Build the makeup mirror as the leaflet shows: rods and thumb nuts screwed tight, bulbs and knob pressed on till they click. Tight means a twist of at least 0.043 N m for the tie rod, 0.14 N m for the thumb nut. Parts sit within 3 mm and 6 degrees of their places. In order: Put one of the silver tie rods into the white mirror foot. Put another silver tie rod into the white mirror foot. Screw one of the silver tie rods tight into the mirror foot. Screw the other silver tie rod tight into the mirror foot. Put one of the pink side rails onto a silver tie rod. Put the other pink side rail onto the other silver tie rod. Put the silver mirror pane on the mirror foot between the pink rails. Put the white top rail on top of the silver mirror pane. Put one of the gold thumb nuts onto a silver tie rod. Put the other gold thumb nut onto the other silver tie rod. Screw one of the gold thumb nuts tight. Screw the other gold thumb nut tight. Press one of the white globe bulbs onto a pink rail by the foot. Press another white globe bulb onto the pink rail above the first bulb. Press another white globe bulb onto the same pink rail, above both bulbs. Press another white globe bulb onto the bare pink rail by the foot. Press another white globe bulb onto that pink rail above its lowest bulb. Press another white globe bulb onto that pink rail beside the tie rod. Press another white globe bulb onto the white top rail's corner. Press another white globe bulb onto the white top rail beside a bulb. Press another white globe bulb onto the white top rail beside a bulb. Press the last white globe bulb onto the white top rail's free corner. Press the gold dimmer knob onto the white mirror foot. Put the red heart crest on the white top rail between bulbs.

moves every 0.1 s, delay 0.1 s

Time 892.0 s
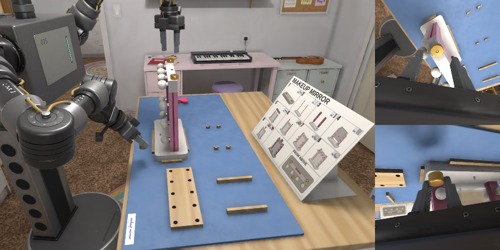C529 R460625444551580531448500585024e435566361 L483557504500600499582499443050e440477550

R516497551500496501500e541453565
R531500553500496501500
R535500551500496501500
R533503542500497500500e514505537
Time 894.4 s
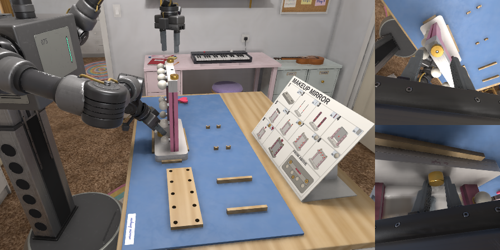C529 R474634478548580536441500581024e453566392 L483557504500600499582499443050e441477550

hold
hold
R502504500500499501520 L505510508500503501540
R501503500 L507520518500506500500
L508530528500509500500e507510537
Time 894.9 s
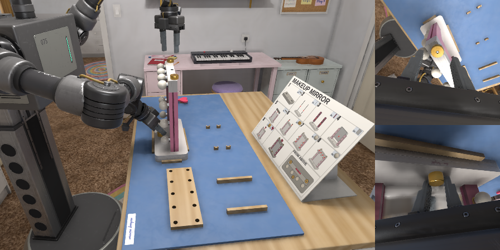C529 R474634478547580536440499580024e453566392 L483558505500600499581500442050e441478551

R501501500 L508537535500511500500e513518545
R497494500 L508544541500513500500e515525549
R493487499 L509546542500513500500e512527548
R490485499 L509546541500513500500e510530547
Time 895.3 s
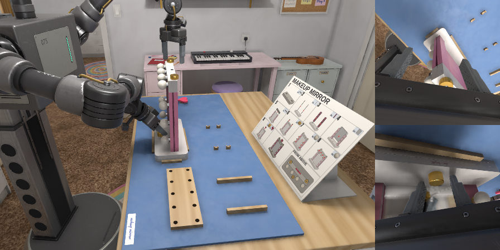C529 R474633478547581536440499580044e453565391 L486572519500600499572499430090e448487565

R492487497 L508544539500513500500e506528542
R494494489 L509544539500514500500e504530541
R496500478 L509544539501514500500e502528537
R495503464 L510544539501513500500e500529537
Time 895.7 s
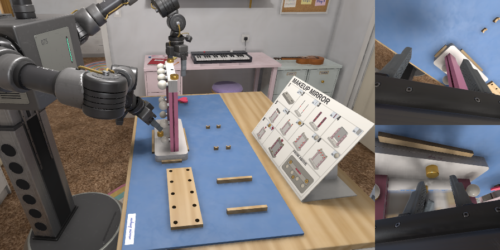C529 R469627476547581536440499580044e454560391 L489590536500600499557499418090e454502580

R494503453 L511543539500513500500e497529537
R492503447 L511543540500513500500e495532537
R492502446 L510544542500513500500e493533536
R491502448 L510544542501513500500e491532534
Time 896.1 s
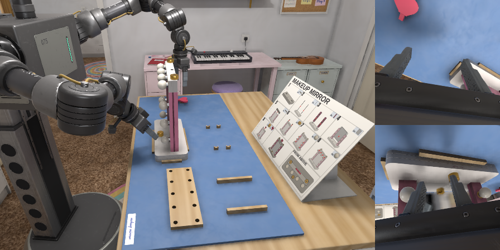C529 R466627459547581536440499580044e445561372 L492608552500600499540500408090e456516592

R491503452 L510544542501514499500e489529532
R494503463 L509542540500513499500e488526529
R496502474 L508540539500512500500e488526526
R499502486 L507533531500510500500e489520521
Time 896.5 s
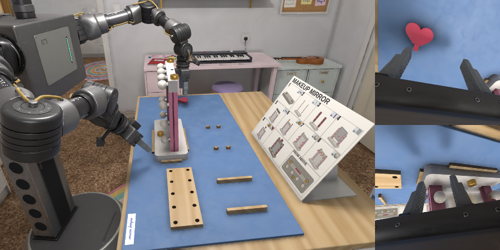C529 R462627439547581536440499580044e429561352 L495625569500600500522500402090e455531601

L507524522500507500500e489511518
L505513511
L503506504501501500500
hold
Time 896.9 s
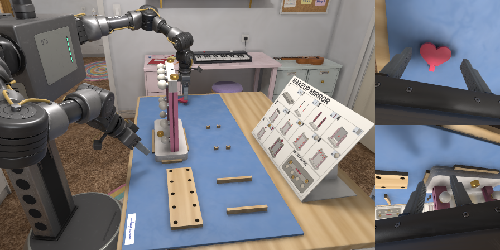C529 R462627436547581536440499580044e425561349 L497635579499600499511500401090e454538604

hold
hold
L501509501500500500490
L500515502
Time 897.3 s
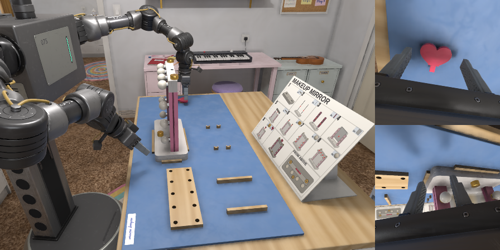C529 R462627436547581536440499580044e425561349 L497635579500600500511500401090e454538604

L500518502
L501516501500499500500
L502510501
L502505500500500500460
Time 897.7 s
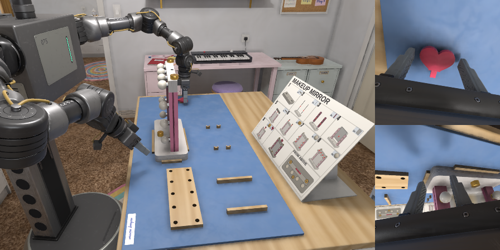C529 R462627436547581536440499580044e425561349 L497641580500600500511500401080e454542604

L502503500500500500460
L501503500500500500460
L502503500500500500490
L502503500500500501490
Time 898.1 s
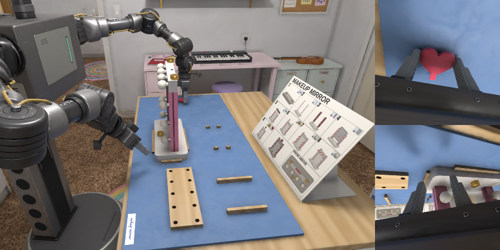C529 R462627436547581536440499580044e425561349 L497642580500600500512500401061e454542604

L502503500500500501490
hold
hold
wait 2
L503492499
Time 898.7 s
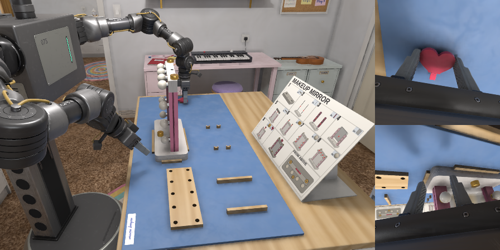C529 R462627436547581536440499580044e425561349 L497642580500600500512500401061e454542604

L504481496
L508472486
L511468475
L516466464501500499500
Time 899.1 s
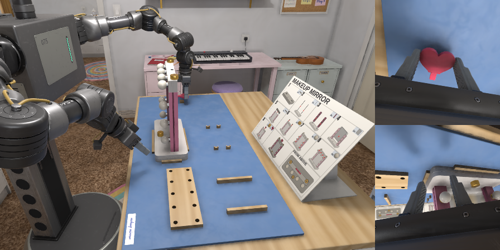C529 R462627436547581536440499580044e425561349 L498633576500600500512500401061e454538603

L520466457501500498500
L522466454501500495500e506473480
L523467454501500490500e502471484
L524467454501500484500
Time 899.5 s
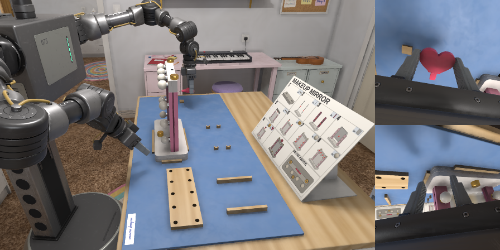C529 R462627436547581536440499580044e425561349 L506618558506600501512501401061e460530593

L526467453502500480500
L527466454502500478500
L527466454502500476500
L526464454502500476500
